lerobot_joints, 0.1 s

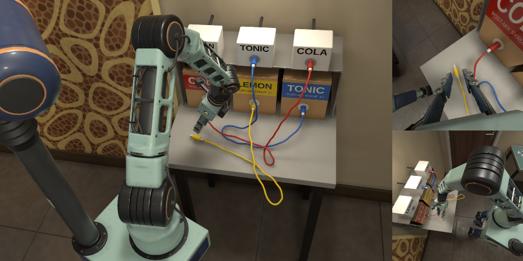R joints -26 41 -20 112 61 44 -132, 471 195 908, -2 42 -91, 100 4 -1, 32. Torso joints 419. Base. Camera -242 -425 1960, 49 44 -75, 58 -81 -10
{"j1.pos": -26.1, "j2.pos": 41.0, "j3.pos": -20.0, "j4.pos": 111.8, "j5.pos": 61.2, "j6.pos": 43.9, "j7.pos": -132.2, "grip.pos": 23, "t1.pos": 418.5, "forward.pos": 0.0, "left.pos": 0.0, "turn_left.pos": 0.0}

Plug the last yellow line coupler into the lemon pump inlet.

{"j1.pos": -26.3, "j2.pos": 44.0, "j3.pos": -19.0, "j4.pos": 110.6, "j5.pos": 63.2, "j6.pos": 43.6, "j7.pos": -136.2, "grip.pos": 23, "t1.pos": 418.5, "forward.pos": -0.1, "left.pos": 0.0, "turn_left.pos": 0.0}
